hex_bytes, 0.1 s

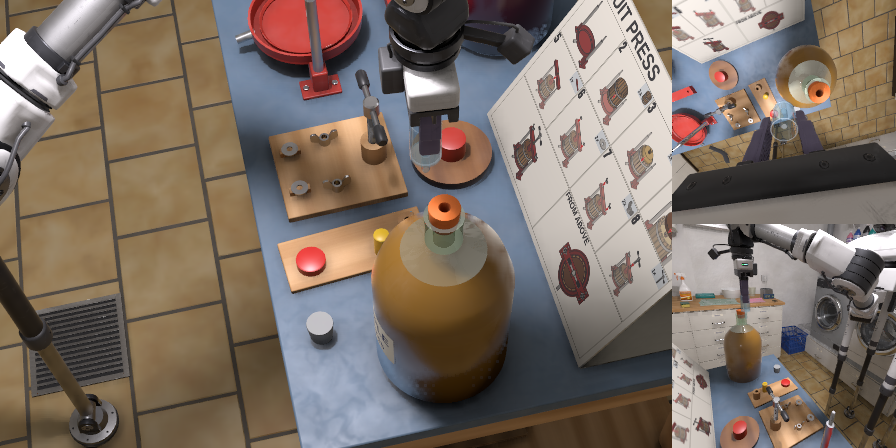R 33 907 725, 0 100 0, 9 0 -100, 33. Camera 1280, -6 83 56, 100 7 0

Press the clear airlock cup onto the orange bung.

81A8AC793800800800FF0
